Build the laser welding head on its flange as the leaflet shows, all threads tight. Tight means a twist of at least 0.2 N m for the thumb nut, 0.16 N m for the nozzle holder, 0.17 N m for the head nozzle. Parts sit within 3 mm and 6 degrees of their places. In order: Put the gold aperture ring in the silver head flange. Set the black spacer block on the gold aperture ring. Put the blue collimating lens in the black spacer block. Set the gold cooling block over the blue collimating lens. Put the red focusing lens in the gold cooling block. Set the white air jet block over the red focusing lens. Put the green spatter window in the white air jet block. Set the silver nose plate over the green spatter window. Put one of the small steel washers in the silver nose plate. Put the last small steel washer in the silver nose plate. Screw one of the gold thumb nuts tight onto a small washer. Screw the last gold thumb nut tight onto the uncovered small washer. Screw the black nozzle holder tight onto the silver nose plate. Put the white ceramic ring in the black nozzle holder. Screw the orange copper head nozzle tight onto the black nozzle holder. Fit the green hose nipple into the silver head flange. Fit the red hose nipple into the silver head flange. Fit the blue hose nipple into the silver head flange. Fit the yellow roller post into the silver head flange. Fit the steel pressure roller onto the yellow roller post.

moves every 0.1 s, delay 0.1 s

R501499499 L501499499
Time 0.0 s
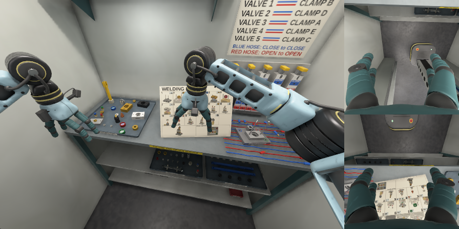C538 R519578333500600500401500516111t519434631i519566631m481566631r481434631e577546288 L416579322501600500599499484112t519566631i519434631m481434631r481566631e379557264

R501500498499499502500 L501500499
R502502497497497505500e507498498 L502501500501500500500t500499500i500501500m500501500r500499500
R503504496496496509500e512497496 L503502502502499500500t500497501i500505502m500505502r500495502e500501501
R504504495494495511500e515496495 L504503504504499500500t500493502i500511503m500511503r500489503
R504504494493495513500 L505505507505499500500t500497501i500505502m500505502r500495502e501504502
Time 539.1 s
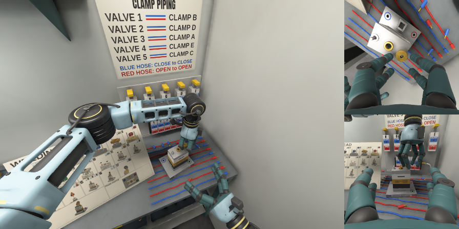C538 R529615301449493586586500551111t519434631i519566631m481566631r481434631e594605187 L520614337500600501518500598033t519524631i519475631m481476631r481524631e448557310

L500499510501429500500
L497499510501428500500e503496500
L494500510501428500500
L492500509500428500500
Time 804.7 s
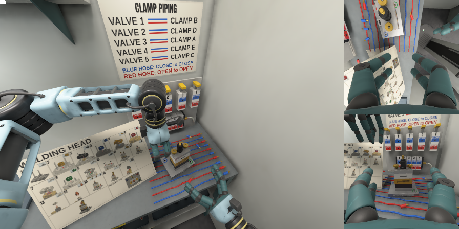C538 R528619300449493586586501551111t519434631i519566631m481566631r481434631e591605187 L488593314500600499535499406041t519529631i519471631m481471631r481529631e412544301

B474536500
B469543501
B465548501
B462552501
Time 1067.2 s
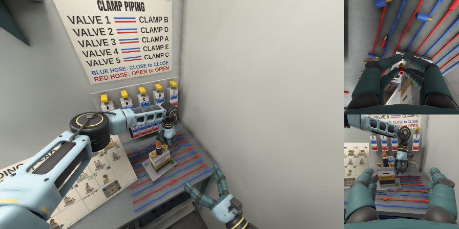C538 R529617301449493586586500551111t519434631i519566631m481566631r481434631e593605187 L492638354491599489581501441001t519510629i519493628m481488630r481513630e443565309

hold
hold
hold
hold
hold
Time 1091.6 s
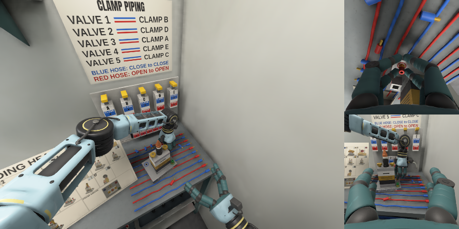C538 R529617301449493586586500551111t519434631i519566631m481566631r481434631e593605187 L492646354491599489581501441005t519513630i519491629m481487630r481514630e444569309

Lt500508502i500489503m500494501r500506501
L499495498t500505501m500494501r500506501
L499489498t500503500i500495500
L500481499i500497500
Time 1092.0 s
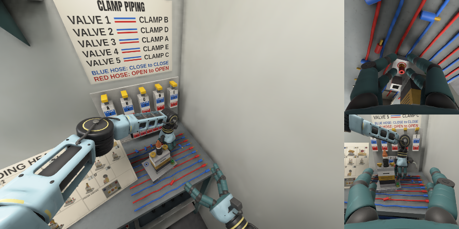C538 R529617301449493586586500551111t519434631i519566631m481566631r481434631e593605187 L492645354491599489581501441021t519519631i519482631m481481631r481519631e444569309

L502474499t500502500i500498500m500498500
L504466500m500499500
L505459500i500498500m500499500r500501500e500478502
Re500501501 L506454500m500499500
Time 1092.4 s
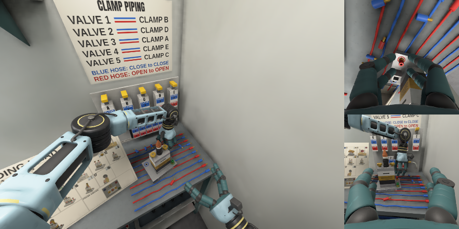C538 R529617301449493586586500551111t519434631i519566631m481566631r481434631e593605187 L493636354491599490581501441024t519520631i519480631m481480631r481520631e443564309

L507450500t500501500i500498500r500502500
L508449500m500499500
L508448500t500501500m500499500
L507450496500499500500t500501500m500499500
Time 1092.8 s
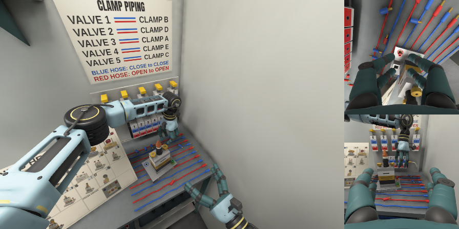C538 R529617301449493586586500551111t519434631i519566631m481566631r481434631e593605187 L496618354491599490581501441027t519521631i519478631m481479631r481522631e443557310

L507453490i500499500m500499500r500501500e500475499
L505455481500498500500
L504457474500497500500t500501500m500499500
L503459469499497500500
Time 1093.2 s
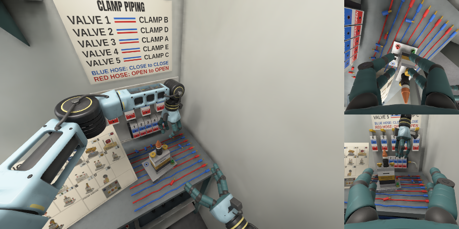C538 R529617301449493586586500551111t519434631i519566631m481566631r481434631e593605187 L497606350492599490582501443028t519522631i519478631m481478631r481522631e441550310

L504461467499497500500i500499500
L503462466499496500500
L502463465500496500500
L496469464499494500500
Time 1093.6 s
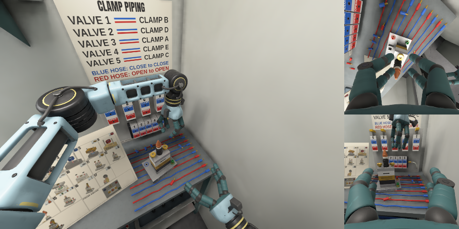C538 R529617301449493586586500551111t519434631i519566631m481566631r481434631e593605187 L499593339493599490584501446030t519523631i519477631m481477631r481522631e436544308

L489476462499492500500
L481485461499489500500
L475492460499487500500
L472496459499486500500
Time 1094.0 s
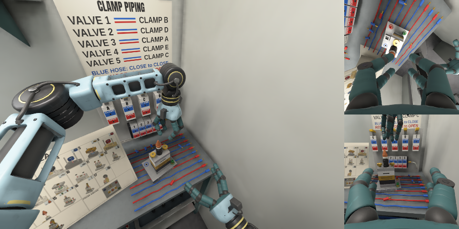C538 R529617301449493586586500551111t519434631i519566631m481566631r481434631e593605188 L494588329494599490589501454030t519523631i519477631m481477631r481522631e428541306

L471498460499486500500
L473498464499487500500
L476499468499489500500e471497487
L481499475499491501500
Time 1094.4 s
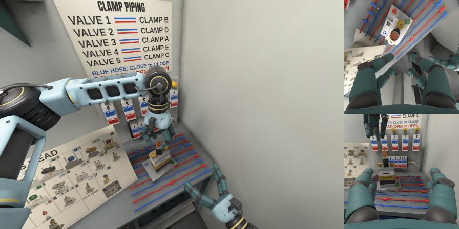C538 R529617301449493586586500551111t519434631i519566631m481566631r481434631e594605188 L486588317496599489595501467030t519523631i519477631m481477631r481522631e416541303

L485500481499494501500
hold
L495500494499498500500
hold
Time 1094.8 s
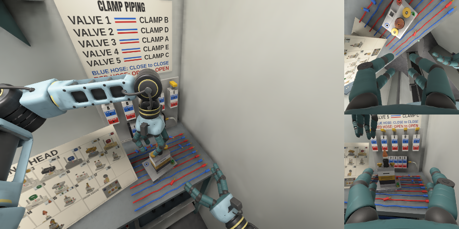C538 R529617301449493586586500551111t519434631i519566631m481566631r481434631e594605188 L483588313496599488596501472030t519523631i519477631m481477631r481522631e412540300

hold
hold
hold
B497504501
B492512502
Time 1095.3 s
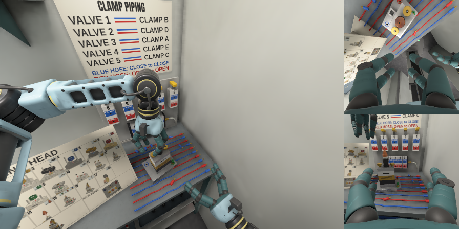C538 R529617301449493586586500551111t519434631i519566631m481566631r481434631e593605187 L482588313496599488596501473030t519523631i519477631m481477631r481522631e411540300

B485521503
B479528505
B474536506
B469542507
